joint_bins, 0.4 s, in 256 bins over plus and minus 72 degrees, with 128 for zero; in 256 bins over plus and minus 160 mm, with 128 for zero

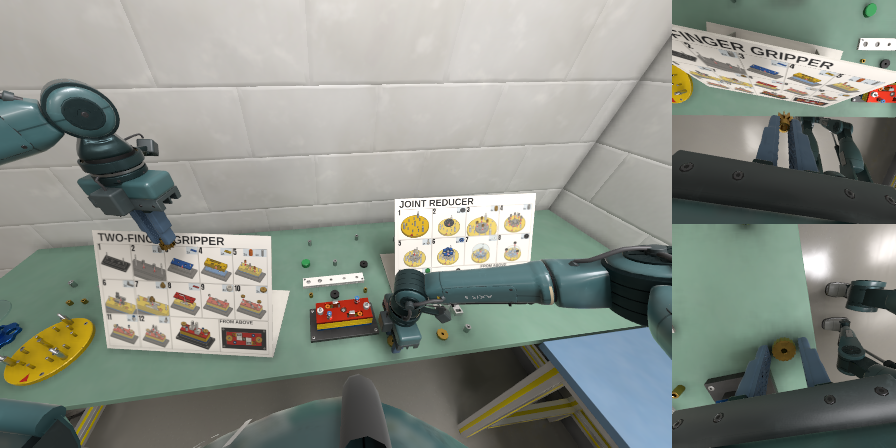R joints 78 30 -114 102 -107 63 -24, 391 -112 21, -1 0 -100, -98 -21 0, 35. L joints 120 72 -105 111 103 -99 39, 393 349 329, 0 0 -100, -1 -100 0, 12. Torso joints 456. Base. Head 5 38. Camera 115 8 597, 78 7 -62, 9 -100 0

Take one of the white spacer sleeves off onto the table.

129 129 129 130 129 129 128 85 128 128 128 128 128 128 128 0 128 128 128 128 128 128
